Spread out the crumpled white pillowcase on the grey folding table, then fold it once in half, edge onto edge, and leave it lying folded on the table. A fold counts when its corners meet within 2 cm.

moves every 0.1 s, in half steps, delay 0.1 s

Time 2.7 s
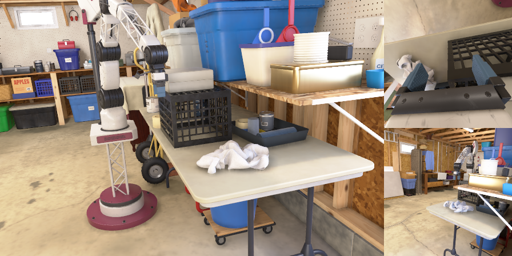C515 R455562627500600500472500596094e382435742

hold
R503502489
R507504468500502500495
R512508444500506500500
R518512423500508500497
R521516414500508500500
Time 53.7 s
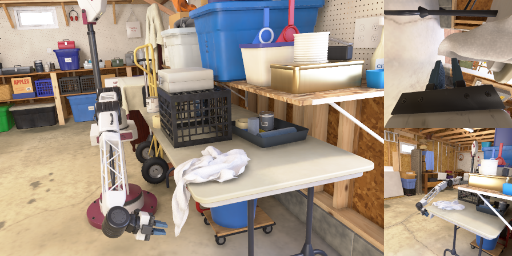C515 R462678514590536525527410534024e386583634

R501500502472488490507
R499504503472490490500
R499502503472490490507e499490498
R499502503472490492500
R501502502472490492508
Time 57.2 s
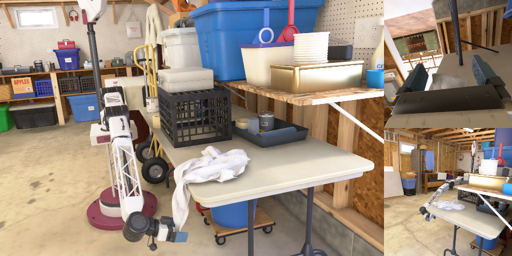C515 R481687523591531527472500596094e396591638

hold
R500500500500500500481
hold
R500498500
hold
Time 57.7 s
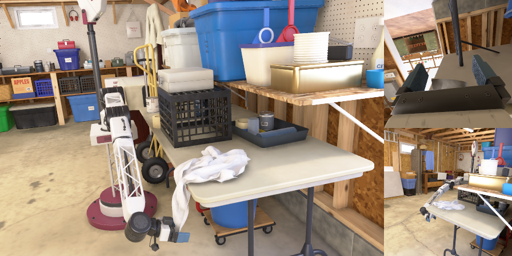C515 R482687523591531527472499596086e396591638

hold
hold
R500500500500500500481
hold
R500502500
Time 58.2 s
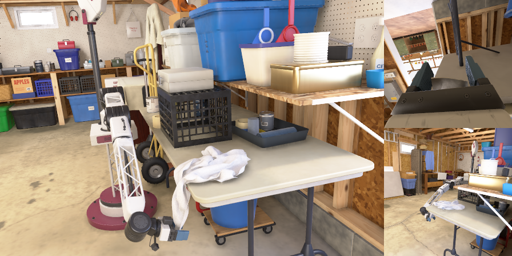C515 R482687523591531527472500596056e396591638

hold
R500500500500500500490
R500498500498500501490
R500500500500500500492
R500500500500500500500
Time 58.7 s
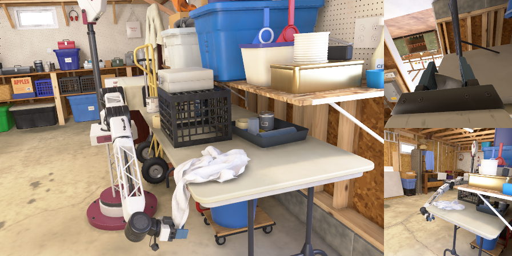C515 R482687523591531527472500596040e396591638

hold
hold
hold
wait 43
R500500500500500500490
R500500500500500500490
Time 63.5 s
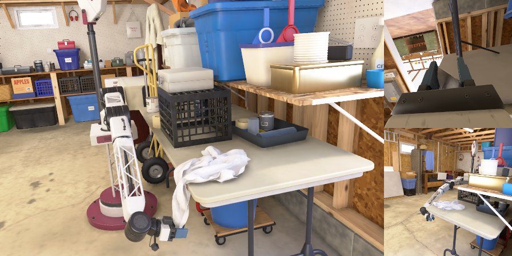C515 R482687523591531527472500596038e396590638

R500500500500500500490
R500500500500500500490
hold
hold
hold
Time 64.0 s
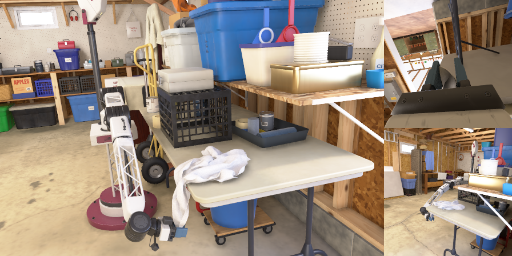C515 R482687523591531527472500596020e396590638

R500500500500500500497
hold
hold
R500500500500500500492
R500500500500500500492
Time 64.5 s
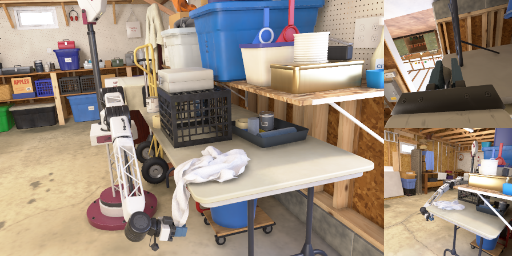C515 R482687523591531527472500596008e396590638

R500500500500500500495
hold
hold
hold
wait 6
R483486493499500504500
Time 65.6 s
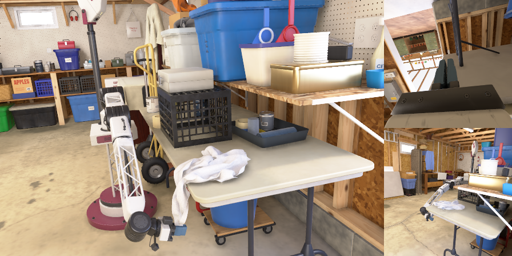C515 R482687523591531527472500596003e396590638

R466472484497500509500
R447454472495500516500
R435448468494500521500
R429438466494500521500
R429438468494500521500
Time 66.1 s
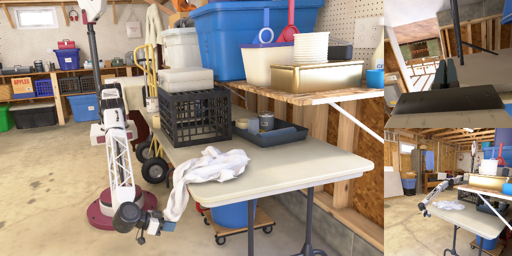C515 R467675517586545525472500596003e389576636

R435432468495500523500
R447424471493500523500
R463414476490504522500
R477408480489510518500
R493402485488512516500
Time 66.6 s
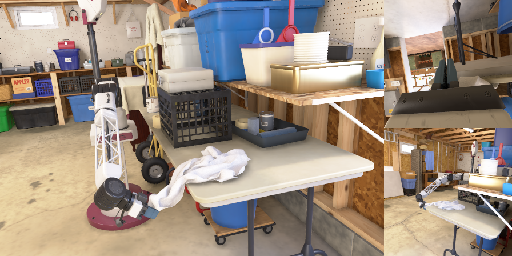C515 R455654509577562517476502597003e384555638

R501402491488512516500
R506402492488510516500
R506402492490512516500
R508402493490512514500
R508398491488512514500
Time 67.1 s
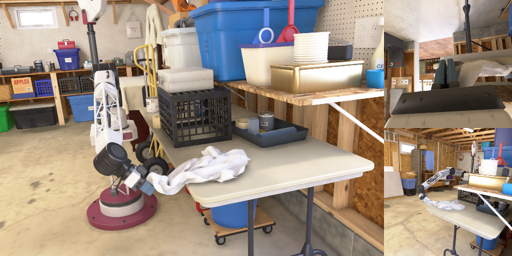C515 R456627507568573502486510599003e385530646

R510402493488512516500
R512402492488512516500
R517404495488512516500
R526404496488512514500
R537406497486512509500
